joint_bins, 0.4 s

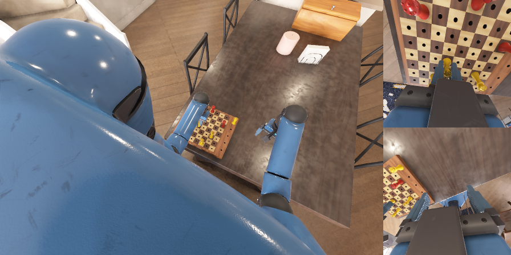R joints -24 25 85 0 -110 24, 532 -11 206, 0 0 -100, 0 -100 0, 94. L joints 18 3 90 0 -93 -1, 437 330 66, 0 0 -100, 29 -96 0, 19. Torso joints 766. Camera 76 44 911, 32 31 -89, 69 -72 0

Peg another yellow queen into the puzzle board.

128 128 128 128 128 128 255 128 129 123 128 133 128 1 128
